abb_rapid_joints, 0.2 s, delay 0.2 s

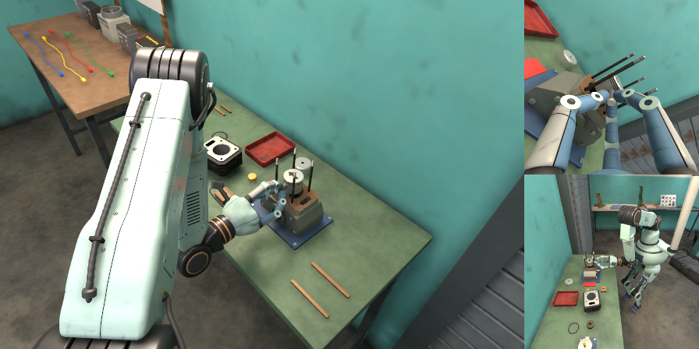R joints -22 59 131 -131 105 -110, 472 16 126, 91 -42 2, -37 -78 50, 7, tips 0 -13 146, 10 5 146, -9 5 146. Torso joints 280. Base. Camera -47 -167 712, 66 28 -70, 40 -92 0
MoveAbsJ [-22.2,59.2,130.6,-131.4,104.9,-109.7], vmax, fine, tool0;
g_MoveTo 7.0;
Set_thumb [0.0,-12.7,145.8];
Set_index [9.9,5.5,146.1];
Set_middle [-9.1,5.2,145.8];
Set_torso [280.0];
Set_base [0.0,0.0,0.0];

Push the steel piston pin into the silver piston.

MoveAbsJ [-20.8,58.9,129.7,-133.0,104.2,-110.7], vmax, fine, tool0;
g_MoveTo 0.0;
Set_thumb [0.0,-1.7,139.8];
Set_index [-3.1,-4.5,137.1];
Set_middle [2.9,-1.8,138.7];
Set_base [-0.1,0.2,0.0];
